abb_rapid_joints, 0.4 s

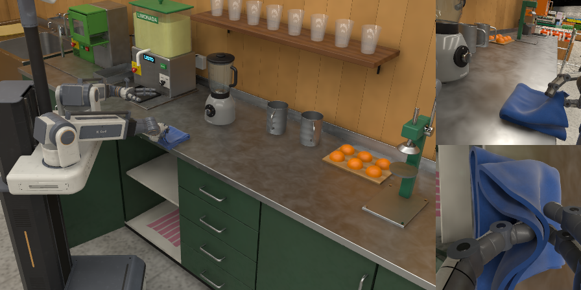R joints -42 73 33 47 -41 -42, 398 309 937, 11 76 -64, 51 51 69, 7, tips 0 15 133, 12 41 149, -12 37 149. L joints 85 70 67 86 -110 -15, 308 523 1069, 90 -42 5, -43 -90 9, 126, tips 0 76 146, 12 -74 147, -12 -74 147. Torso joints 715. Camera 628 -1809 2073, 2 87 -49, 100 -2 1
T_ROB_R: MoveAbsJ [-42.4,73.3,33.1,47.3,-41.0,-41.7], vmax, fine, tool0;
T_ROB_R: g_MoveTo 7.2;
T_ROB_R: Set_thumb [0.0,14.9,132.9];
T_ROB_R: Set_index [11.5,40.8,148.8];
T_ROB_R: Set_middle [-11.5,37.5,149.1];
T_ROB_L: MoveAbsJ [85.4,69.9,66.6,85.7,-110.2,-15.5], vmax, fine, tool0;
T_ROB_L: g_MoveTo 126.1;
T_ROB_L: Set_thumb [0.0,75.6,145.6];
T_ROB_L: Set_index [11.5,-73.6,146.6];
T_ROB_L: Set_middle [-11.5,-73.9,146.8];
Set_torso [715.2];

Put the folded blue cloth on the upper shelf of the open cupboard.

T_ROB_R: g_MoveTo 26.3;
T_ROB_R: Set_thumb [0.0,6.0,134.9];
T_ROB_R: Set_index [11.5,54.2,146.6];
T_ROB_R: Set_middle [-11.5,54.3,146.4];
T_ROB_L: Set_thumb [0.0,75.7,145.3];
T_ROB_L: Set_index [11.5,-73.9,146.5];
T_ROB_L: Set_middle [-11.5,-73.4,146.6];
